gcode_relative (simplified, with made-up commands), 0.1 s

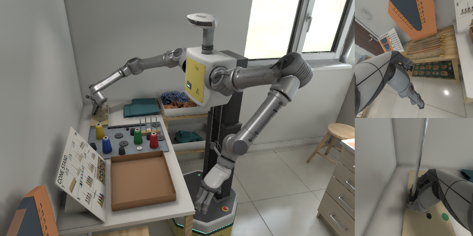R 642 -619 41, 42 -22 -88, -46 -89 1, 27, tips 15 29 134, 25 72 135, 6 71 136, -11 46 60. L 378 618 213, 0 0 -100, -92 -40 0, 104, tips 9 10 133, 25 -112 135, 6 -113 135, -11 -113 131. Base. Camera 784 1187 948, -37 -79 -49, -91 42 2

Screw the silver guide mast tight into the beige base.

T1 G91 G1 X-0.4 Y-0.7 Z0.4 A0.1 B0.2 C11.6 S30.8
